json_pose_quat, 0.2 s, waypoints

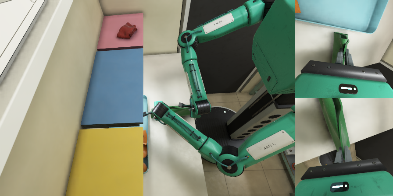R 419 37 120, 5 -42 -90, -3 -91 42, 7. L 630 44 120, 7 -42 -90, 0 -91 42, 7. Base. Camera 631 468 1027, 6 -50 -86, -100 2 -8
{"right": {"position": [0.419, 0.037, 0.120], "rotation": [0.217, 0.976, -0.009, 0.030], "gripper": 0.007}, "left": {"position": [0.630, 0.044, 0.120], "rotation": [0.217, 0.976, 0.008, 0.035], "gripper": 0.007}, "base": [0.000, 0.000, 0.000]}

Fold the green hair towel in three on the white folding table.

{"right": {"position": [0.420, 0.055, 0.102], "rotation": [0.215, 0.976, -0.009, 0.031]}, "left": {"position": [0.631, 0.066, 0.101], "rotation": [0.217, 0.975, 0.013, 0.035]}, "base": [0.000, 0.000, -0.001]}
